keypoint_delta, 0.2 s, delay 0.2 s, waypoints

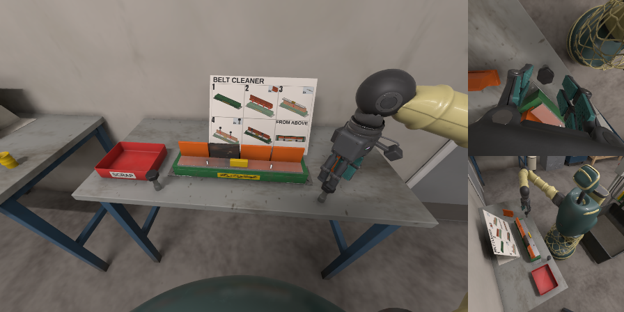R 285 363 326, 0 100 0, -87 0 -49, 57. Camera 1286, 0 67 75, 100 0 0

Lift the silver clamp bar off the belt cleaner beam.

R493498503506499497493499502
